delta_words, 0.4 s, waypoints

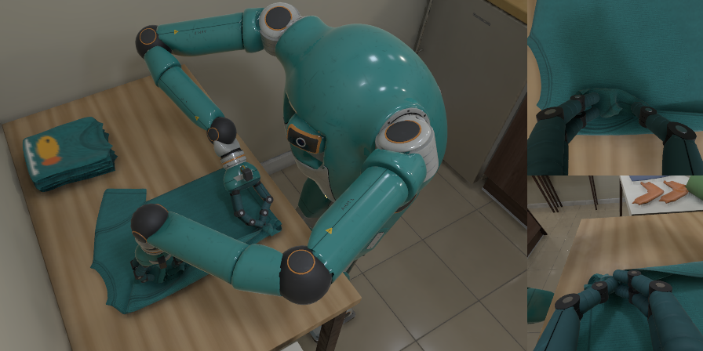R -8 949 656, 39 61 -69, -87 0 -49, 0, tips 0 -5 142, 12 5 144, -12 6 144. L -229 954 532, -10 98 16, 91 2 42, 44, tips 0 31 146, 12 -30 147, -12 -30 147. Base. Camera 1793, 0 76 64, 100 0 0

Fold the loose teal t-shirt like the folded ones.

R right 0 open 1t500518489i500486493m500485493 L down 13 away 1 tipaway 1 open 1t500500500i500500500m500500500 B500500500
